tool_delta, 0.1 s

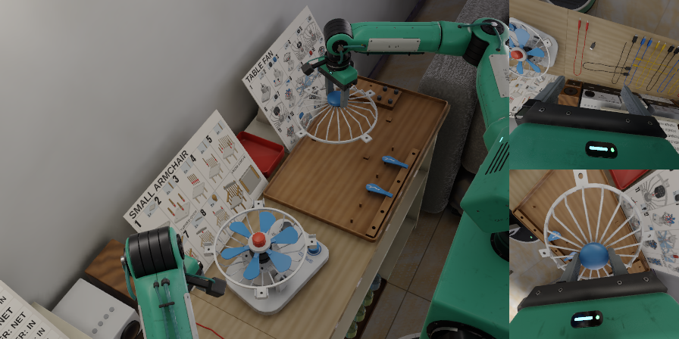R 125 1053 1129, 0 100 1, -57 -1 82, 52. L -222 893 422, 0 100 0, -48 0 -88, 110. Base. Camera 1322, -8 76 64, 99 10 0

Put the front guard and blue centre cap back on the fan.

R534484478500500490490 L500500500 B500500500
